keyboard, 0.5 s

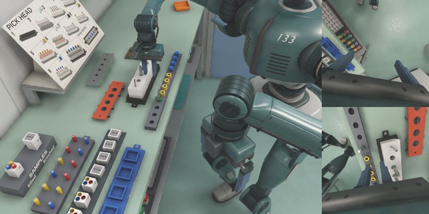R -82 698 901, 0 100 1, -97 -1 25, 25. L 107 557 368, 0 100 0, 51 0 -86, 110. Base. Camera 822, -4 70 71, 100 6 0

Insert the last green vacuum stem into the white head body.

R> d25 f27 s38 z3
